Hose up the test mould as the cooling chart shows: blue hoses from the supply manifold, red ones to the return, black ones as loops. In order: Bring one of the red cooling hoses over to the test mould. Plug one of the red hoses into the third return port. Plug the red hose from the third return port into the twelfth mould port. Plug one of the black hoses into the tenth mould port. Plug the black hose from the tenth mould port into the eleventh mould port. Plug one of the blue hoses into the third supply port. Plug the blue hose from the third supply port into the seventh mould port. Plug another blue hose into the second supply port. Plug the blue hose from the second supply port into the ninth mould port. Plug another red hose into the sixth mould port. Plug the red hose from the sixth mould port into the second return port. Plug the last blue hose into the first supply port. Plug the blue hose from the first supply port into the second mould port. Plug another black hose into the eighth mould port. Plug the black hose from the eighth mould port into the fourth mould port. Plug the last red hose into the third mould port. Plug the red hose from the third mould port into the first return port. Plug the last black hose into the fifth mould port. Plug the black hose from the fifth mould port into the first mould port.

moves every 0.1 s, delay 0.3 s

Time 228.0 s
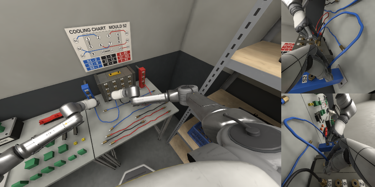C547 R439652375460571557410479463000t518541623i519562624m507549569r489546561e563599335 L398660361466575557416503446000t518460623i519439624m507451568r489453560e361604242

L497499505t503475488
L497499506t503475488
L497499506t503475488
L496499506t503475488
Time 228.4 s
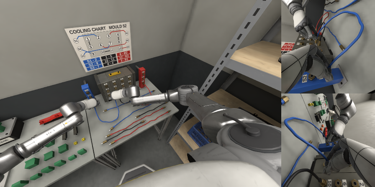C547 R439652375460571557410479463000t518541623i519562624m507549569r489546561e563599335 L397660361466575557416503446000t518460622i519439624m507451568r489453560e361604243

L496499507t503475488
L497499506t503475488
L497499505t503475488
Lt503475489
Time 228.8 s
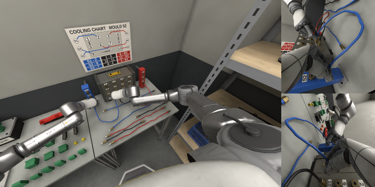C547 R439652375460571557410479463000t518541623i519562624m507549569r489546561e562599335 L397660362466575557416503446000t518460622i519439624m507451568r489453560e361604244

Lt503475489
Lt503475488
Lt503475488
Lt503475488
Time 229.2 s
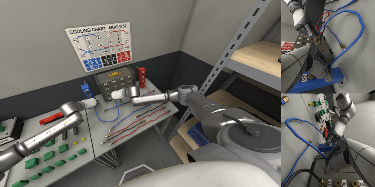C547 R439652376460571557410479463000t518541623i519562624m507549569r489546561e562599335 L397660363466575557416503446000t518460622i519439624m507451568r489453560e361604244

Lt503475489
Lt503475489
Lt503475489
L498499503t503475488
L499499502t503475488
L500499501t503475488
L501499500t503475488
L501500499t503475488
L502500498t503475488
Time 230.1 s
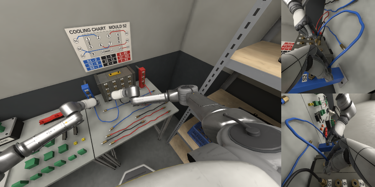C547 R439652375460571557410479463000t518541623i519562624m507549569r489546561e563599335 L397660362466575557416503446000t518460622i519439624m507451568r489453560e361604244

L503500497t503475488
Lt503475488
Lt503475488
Lt503475488
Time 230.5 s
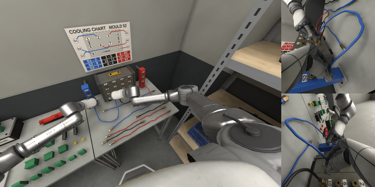C547 R439652375460571557409479463000t518541623i519562624m507549569r489546561e563599334 L397660361466575557416503446000t518460622i519439624m507451568r489453560e361604243

Lt503475488
Lt503475487
Lt503475487
Lt503475487
Lt503475487
Lt503475487
L502499498t502482491i504517489m500501502r500501502
L502499499t500496497i501504496m500502507r500502506
Lt499507499i499493499m500503508r500502507
Lt499509500i499490500m500500509r500501506
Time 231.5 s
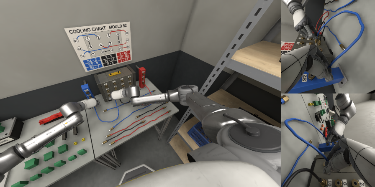C547 R439652375460571557410479463000t518541623i519562624m507549569r489546561e563599334 L397660361466575557416503446000t518459623i519439624m507451568r489453560e362604242

L501499499t498510500i498489501r500501505
Lt499505500i499496501m500500503r500501504
Lt500501500m500500502
Lm500500501
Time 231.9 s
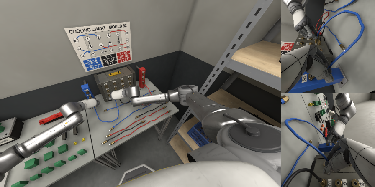C547 R439652375460571557410479463000t518541623i519562624m507549569r489546561e563599334 L398660361466575557416503446005t517465622i518434623m507454577r489456568e362604242

Li500501500
hold
L501498499
L502494498
L503489497
R505498501500500499500 L504485496500499500500
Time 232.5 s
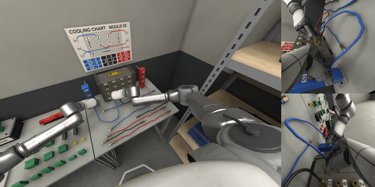C547 R439652375460571557410479463000t518541623i519562624m507549569r489546561e563599334 L397660361466575557416503446011t516469622i518429624m507453580r489457571e362604243

R509496503501500497500 L505482496
R514493505502499495500 L509483497500498500500
R517493507502499494500 L513487499499497500500
R519492508502499493500t501507497i501493497m500499501 L517493502498495500500
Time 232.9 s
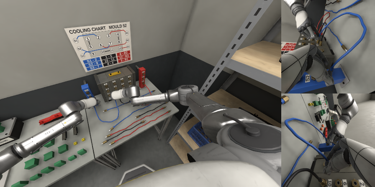C547 R440652375460572557409480463000t518541623i519562624m507549569r489546561e563599335 L398657361466575557416503446011t516469622i518429624m507453580r489457571e361603242

R519493508501499493500i501494497 L519496505498494501500
R519492509502499493500i502493497 L521501506499493501500
R518492509502499493500t501509497i502492496m500501499r500500499 L521504507499493501500
R517493510501498493500t501510497i502491496 L519508507499493501500
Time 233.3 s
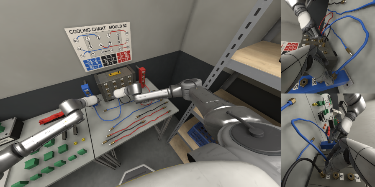C547 R446649378465573559409488461000t518541623i519562624m507548569r489546561e566590339 L402652361463576554419502442011t516469622i518429624m507453580r489457571e362604244

R517494512501497493500t501508497i501492496r500501499 L516510508500493501500
R516495513502497494500i501493497 L512515508501494500500
R516496513502496494500t501508497i501491496 L510516508501494500500
R514497511501496495500t501507497i501492496m500500499 L509515508501495500500
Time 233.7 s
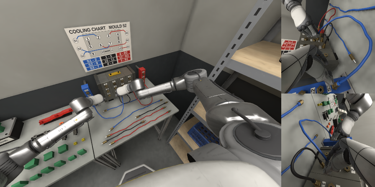C547 R453647382471574561409498459000t518541623i520562624m507549568r489546561e568577342 L410654363458576549425500434011t516469622i518429624m507453580r489457571e369611249

R512497510501497495500t501506498i501493497 L508512507501496501500
R509499508500498496500i501494497 L505510504501497501500
R506499506500498497500i501493497m500500501r500499501 L503507502501497501500
R503499502 L502504501
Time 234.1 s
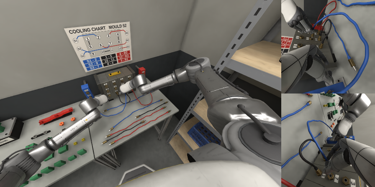C547 R460646388474575561411506455000t518541623i519562624m507549568r489547560e567565345 L414660367454576545431500428011t516469622i518429624m507453580r489457571e378618252

hold
Rt501506498i501494497m500499501
hold
hold
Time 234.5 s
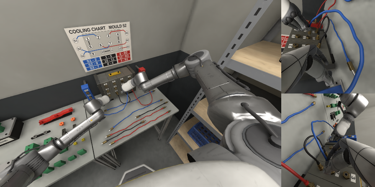C547 R462646391475575561413510452000t518541623i519562624m507549568r489546561e565558347 L416664369451575544433500425011t516469622i518429624m507453580r489457571e383621253

hold
hold
L499499498
hold
L499499499
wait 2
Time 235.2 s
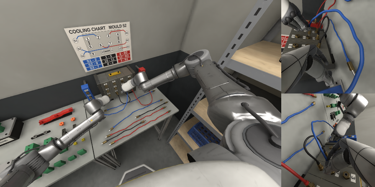C547 R462646391475576561413510452000t518541623i519562624m507548569r489546561e565558347 L416664369451575544433500425011t516469622i518429624m507453580r489457571e383621253

R500499499501501500500
R500498500502502501500
R499497501502503501500
R499498502
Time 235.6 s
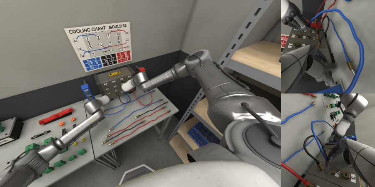C547 R462646391475576561413510452000t518541623i519562624m507548569r489546561e565558347 L415664369451575544433500425011t516469622i518429624m507453580r489457571e383621253

R499498500501501501500
hold
hold
hold
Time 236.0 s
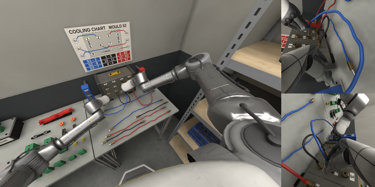C547 R462645392477574563411510455000t518541623i519562624m507548569r489546561e566561346 L415664369451575544433500425011t516469622i518429624m507453580r489457571e382621253

hold
R500499500
hold
R499500500
R499500500
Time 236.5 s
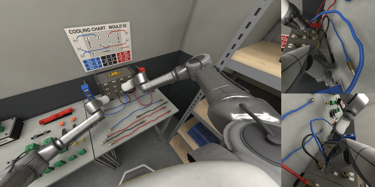C547 R462645392476574563411510456000t518541623i519562624m507548569r489546561e567562346 L415664369451575544433500425011t516469622i518429624m507453580r489457571e382621253

R499499500
hold
R499499500
hold
